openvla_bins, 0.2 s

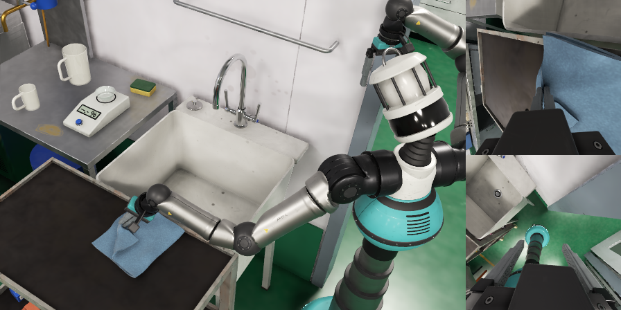R 428 -221 1419, -4 73 68, 97 -13 21, 80. L -335 207 1476, -58 41 70, 77 54 32, 3. Camera 2072, 4 -73 -68

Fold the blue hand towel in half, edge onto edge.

128 128 128 128 128 128 255 129 127 129 130 102 120 0
